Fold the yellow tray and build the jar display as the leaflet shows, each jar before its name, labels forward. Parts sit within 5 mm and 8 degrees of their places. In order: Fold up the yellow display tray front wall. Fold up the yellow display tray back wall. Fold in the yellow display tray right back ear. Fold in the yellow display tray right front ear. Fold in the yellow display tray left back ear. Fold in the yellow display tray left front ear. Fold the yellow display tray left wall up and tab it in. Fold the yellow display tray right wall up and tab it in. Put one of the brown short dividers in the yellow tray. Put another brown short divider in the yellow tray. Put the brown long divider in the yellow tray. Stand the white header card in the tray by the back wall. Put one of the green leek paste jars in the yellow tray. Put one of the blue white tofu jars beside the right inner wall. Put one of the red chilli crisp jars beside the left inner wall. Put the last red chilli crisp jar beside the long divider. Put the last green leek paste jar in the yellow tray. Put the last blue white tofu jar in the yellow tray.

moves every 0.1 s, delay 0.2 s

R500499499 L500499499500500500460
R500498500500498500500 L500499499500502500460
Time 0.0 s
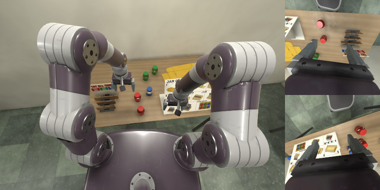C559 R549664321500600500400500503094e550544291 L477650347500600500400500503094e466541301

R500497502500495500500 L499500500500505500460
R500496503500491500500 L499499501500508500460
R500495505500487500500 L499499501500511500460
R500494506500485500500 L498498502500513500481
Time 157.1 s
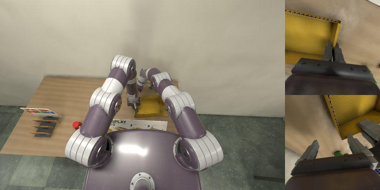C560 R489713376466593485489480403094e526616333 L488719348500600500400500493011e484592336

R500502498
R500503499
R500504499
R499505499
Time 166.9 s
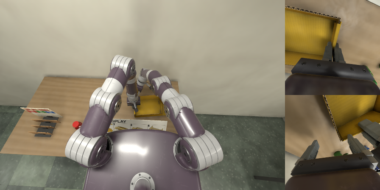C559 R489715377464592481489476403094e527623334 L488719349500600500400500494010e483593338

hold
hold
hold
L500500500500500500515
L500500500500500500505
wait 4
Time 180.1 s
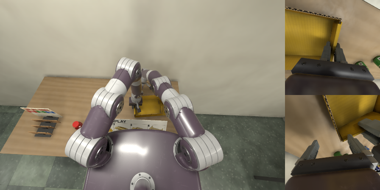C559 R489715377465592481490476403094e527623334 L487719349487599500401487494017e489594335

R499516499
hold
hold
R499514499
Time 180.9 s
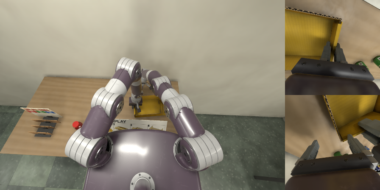C559 R488715377465592481490477403094e526622334 L487719349487599500401487494017e489594335

R499506499
R499503499
R499501499
R499499499
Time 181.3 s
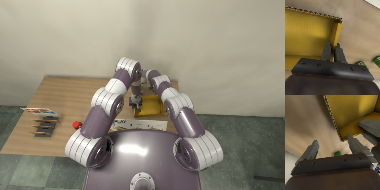C559 R489715376466592483489478403094e526620334 L487719349487599500401487494017e489594334

R499498498
R499498498
hold
hold
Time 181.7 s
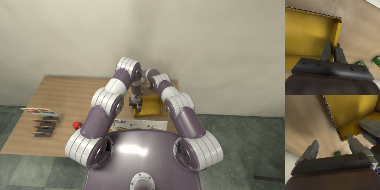C560 R488714376466593484489480403094e526617333 L487719348487599500401487494017e489594334

R504491502501498499500 L499499498500501500513
R509484504501497498500 L499497497
R516481502501496498500 L499494496499500498500
R522481499502495497500 L499490495499499496500
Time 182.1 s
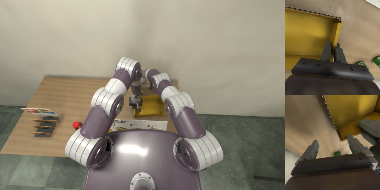C560 R489712377468593485491481402094e526614333 L487719348487599500401487495017e489593334

R528486495504495496500 L499486495500499494500
R531492492505496495500 L499484495500499492500
R528496491504497495500 L500486496500499493500
R523497491503498496500 L501489497500500494500
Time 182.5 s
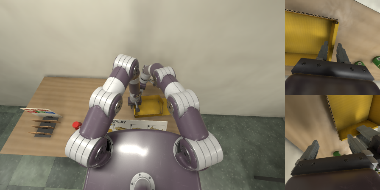C560 R499706376473595487496486401094e530602333 L487714347494600499400494494030e485587334

R521498492503498497500 L502490498500500495500
R524499491503497496500 L503491500500500494500
R528499487503497495500 L506493501500500492500
R531499484503497495500 L512496502501500490500e491500495
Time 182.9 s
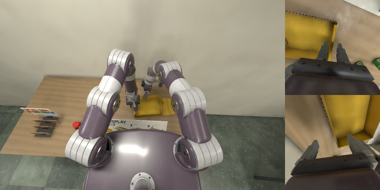C560 R510704373478597492499492400094e534596332 L488709346502600499400502493030e482582334

R532500483503497495500 L517497503502500490500
R531501482503497495500 L520500503501500491500
R530501481502497495500 L520502503501501491500
R530501482502498495500 L519506502501500492500
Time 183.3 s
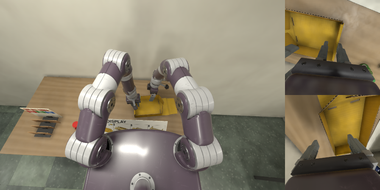C560 R523704367485599496503496400094e539589330 L493707348515599501401515493030e479583331

R531502484502498494500 L520510502500500492500
R531502485502498494500 L519514502500500492500
R531503486502498495500 L516515502501500492500
R530508488501499495500 L512515501501500493500
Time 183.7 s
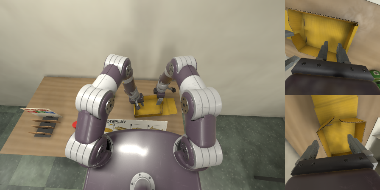C560 R536705360492600499507500400094e544585328 L502711349527596501404527493030e480589331

R530516489500500495500 L509517501501500494500
R522521492500500496500 L507517502500500495500
R510522496 L506517502500500496500
R502520498 L504514500501500497500
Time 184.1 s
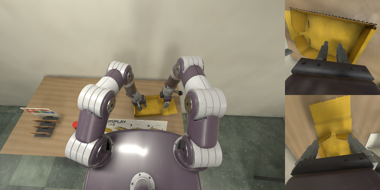C560 R549710355499600500508500400094e550589329 L507718351536593502407536494030e480598331

R501516498 L502510499501500497500
R501510498 L501505498
R500504499
hold
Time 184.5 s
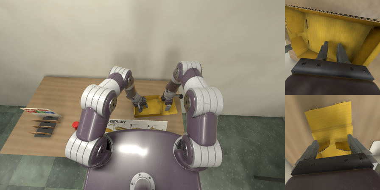C560 R550718354500600500508500400094e550595330 L509724351540592502409540494030e479604331

hold
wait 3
R499499500
hold
hold
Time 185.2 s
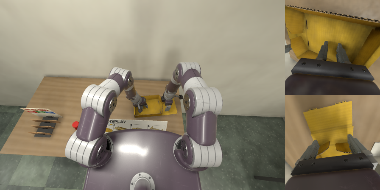C560 R550719354500600500508500400094e550596331 L509724351540592502409540494030e479604331

L499500499500500500470
L499501499
L500502499
L500504499
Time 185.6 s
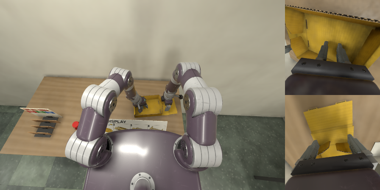C560 R550719354500600500508500400094e550596331 L509724351540592502409540494006e479604331

L500507499
L499509499
L499509499
L499510499
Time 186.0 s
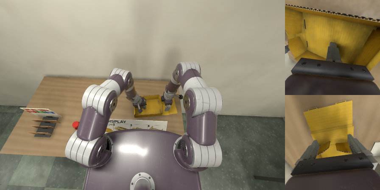C560 R550719354500600500508500400094e550596331 L509727351540592502409540494000e479607331

L499510499
hold
L499510498
L499511498
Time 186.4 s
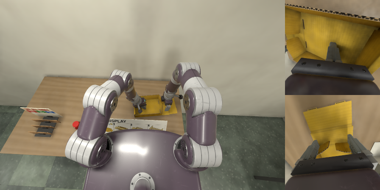C559 R550719355500600501508501400094e550596332 L509728352541591502409541494000e479608333

hold
hold
hold
R494500500
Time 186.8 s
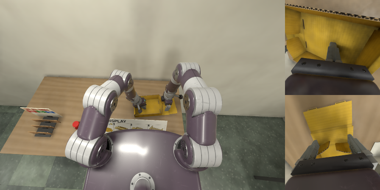C559 R550719355500600501508501400094e550596332 L509727352541591502409541494000e479608332

R489501500
R483501499
R479501499
R478500499
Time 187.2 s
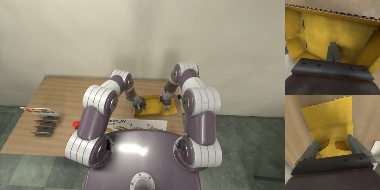C559 R546719355500600501508501400094e547596332 L509727352541591502409541494000e479608332

R479500500
R480500500
R482500498
R486500498
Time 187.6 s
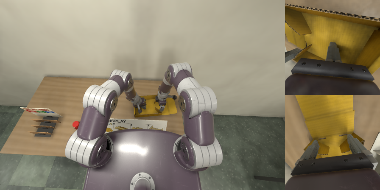C559 R537719355500600501508501400094e540597331 L509727352541591502409541494000e479608332

R491500500
hold
hold
R499500500
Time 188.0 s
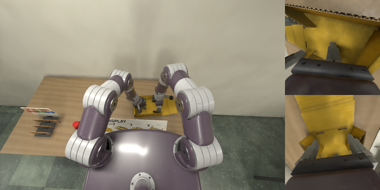C559 R533719354500600501508501400094e537597331 L509727352541591502409541494000e479608332

hold
hold
hold
hold
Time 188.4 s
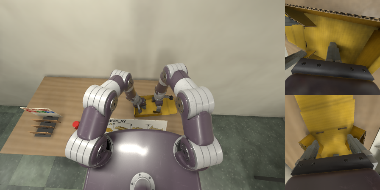C559 R533719354500600501508501400094e537597331 L509727352541591502409541494000e479608332

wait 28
R508499502
R516498503
R525495503500502500500
R530493503500504500500
R531492503500507500500
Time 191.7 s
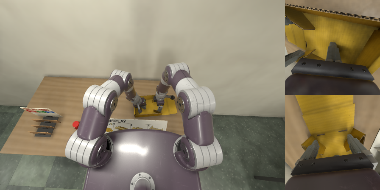C559 R538719355500600501508501400094e542595331 L509727352541591502409541494000e479608332

R529491502499511499500
R524492502499514499500
R520493503500517500500
R515496502500519500500
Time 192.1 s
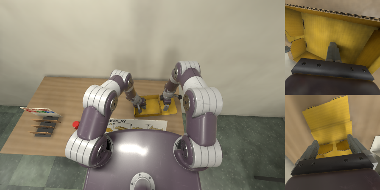C559 R551715355500600500495500400094e551592331 L509727352541591502409541494000e479608332

R512498502500519499500
R509499502500518499500
R507500501500518500500
R506501501500518500500
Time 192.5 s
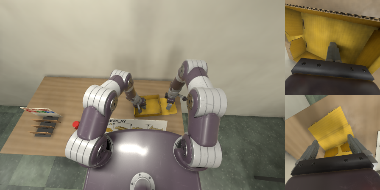C559 R557714356500600501468501405094e555591331 L509727352541591502409541494000e479608332

R505502501500518500500
R505502501500518500500
R505502501500519500500
R504502500500519500500
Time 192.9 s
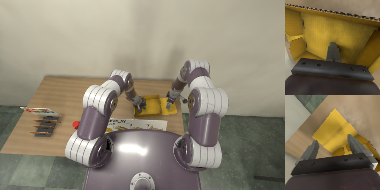C559 R560714356500600501443501418094e557592331 L509727352541591502409541494000e479608332

R503503500499518500500
R503503501499518501500
R503503501499518502500
R502503501499518502500
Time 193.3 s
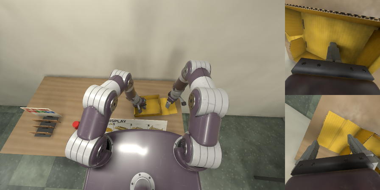C559 R562715356500600500423500437094e559593331 L509727352541591502409541494000e479608332

R502504501500518502500
R501504501500518502500
R501505501499518502500
R501507501499518502500
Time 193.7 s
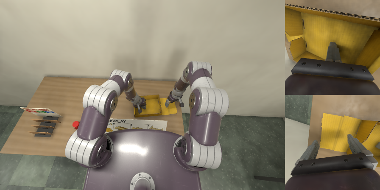C559 R563717356497600500408497461094e561595331 L509727352541591502409541494000e479608332

R500509501499517502500
R499511501499514501500
R498513500500509501500
R498514500500504500500
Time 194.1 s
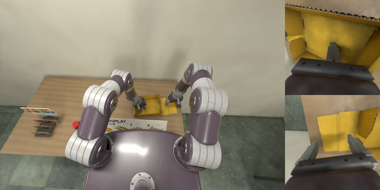C559 R563720356494600500401494486094e563599332 L509727352541591502409541494000e479608332

R499513499
R499507500
R499502500
hold
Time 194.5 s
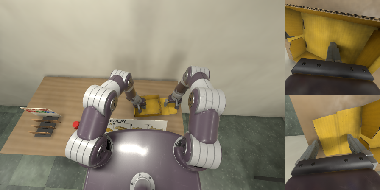C559 R563726356493600499401493492094e562603333 L509727352541591502409541494000e479608332

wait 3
R500501501
hold
R499500501
R499500501
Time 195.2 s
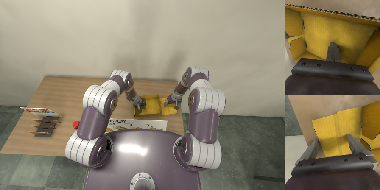C559 R563726356493600500401493492094e563604333 L509727352541591502409541494000e479608332

hold
hold
R499502501
R497504501
R496503500
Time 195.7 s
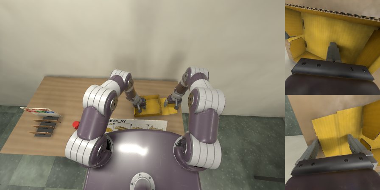C559 R563726356493600500401493492094e562604333 L509727352541591502409541494000e479608332

R496500500
R496500500
R496500500
R495500500
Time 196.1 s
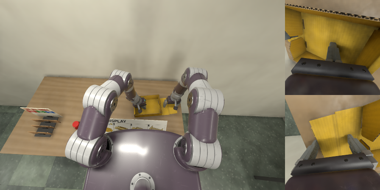C559 R561727356494600500401494492094e561605333 L509727352541591502409541494000e479608332

R494500501500500501500
hold
hold
hold
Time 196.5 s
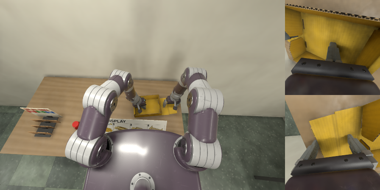C559 R561727356494600500400494492094e560604333 L508727352540591502409541494000e478608332

R495499500
R495498500
R495496500500500502500
R496494501500500503500
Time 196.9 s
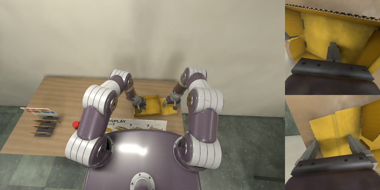C559 R561727356494600500400494492094e560604333 L508727352541591502409541494000e478608332

R496493500499500504500
R496492500499500504500
R495491500500500504500
R494489500500500505500
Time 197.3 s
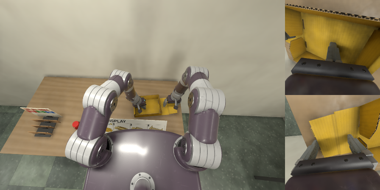C559 R561724356491600500401491492094e562602332 L508727352541591502409541494000e478608332

R493489500499500505500
R492489500499499505500
R491489500499499505500
R490488499499500505500
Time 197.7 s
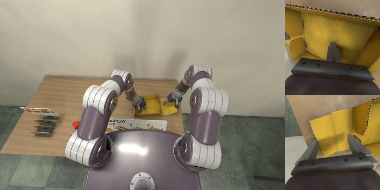C559 R559719356486599500401486492094e563598331 L508727352541591502409541494000e478608332

R492488500499500504500
R492490500500500503500
R490492499500500502500
R488493499
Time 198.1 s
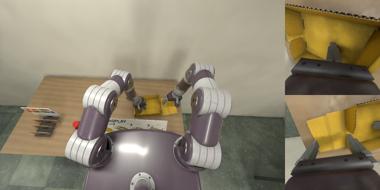C559 R556714356481598499402481492094e563594330 L509727352541591502409541494000e479608332

R488495499
R488497499
R488497500499500502500
R488498501
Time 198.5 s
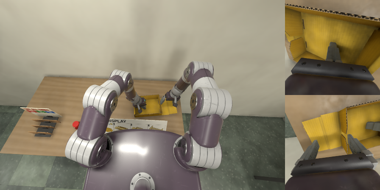C559 R551712355480598499402480492094e559592329 L509727352541591502409541494000e479608332

R487500501500500502500
R486502500500500503500
R485503500500500505500
R486503500499500506500
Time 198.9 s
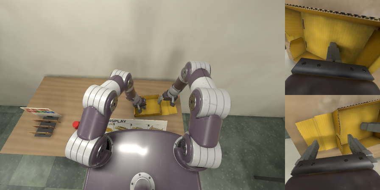C559 R546712355477597499403477492094e557592329 L509727352541591502409541494000e479608332

R487503499499500507500
R489503500500500507500
R490504500500500507500
R491505499499500508500
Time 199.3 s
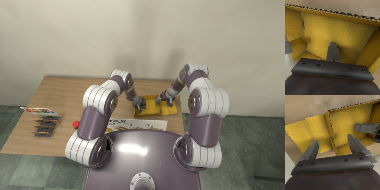C559 R540713355468595498406468492094e557595329 L509727352541591502409541494000e479608332

R491504499499500508500
R490504499500500507500
R490504500500500506500
R491503500500500505500
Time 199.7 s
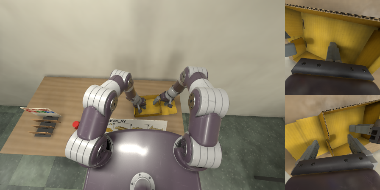C559 R536715354457590497410457492094e558600329 L509727352541591502409541494000e479608332

R494502501500500505500
R495502500499500505500
R497502500
R498502501
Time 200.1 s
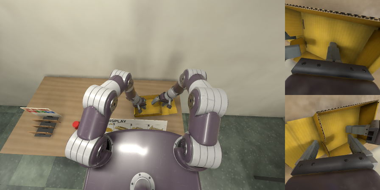C559 R533716354451587496413451493094e559603329 L509727352541591502409541494000e479608332

hold
R500501500
hold
hold
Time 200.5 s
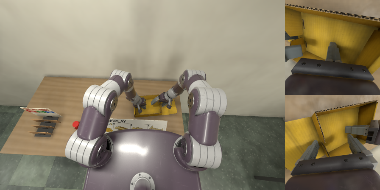C559 R533717354450587496414450493094e559604329 L509727352541591502409541494000e479608332

R507498501500500499500
R515496501500500498500
R523494502501500496500
R528494502501500494500
